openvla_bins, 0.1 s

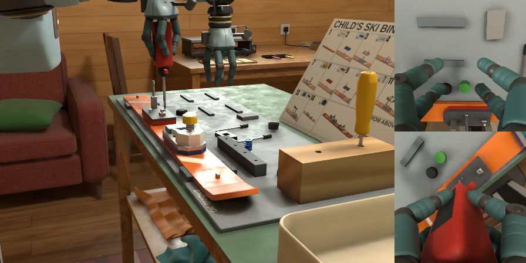R -85 -199 1059, 1 95 33, -40 30 -86, 15, tips 20 -15 128, 19 16 128, -19 17 129, -19 -19 130. L 59 -144 1152, 0 95 30, 34 28 -90, 39, tips 19 28 131, 19 -28 131, -19 -28 131, -19 28 131. Base. Camera 1140, 0 -95 -30

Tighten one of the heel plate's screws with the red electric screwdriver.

128 128 128 128 128 128 1 128 128 128 128 128 128 128 128 128 128 128 128 128 128 128 128 128 128 92 128 128 128 128 128 128 128 128 128 128 128 128 128 128 128
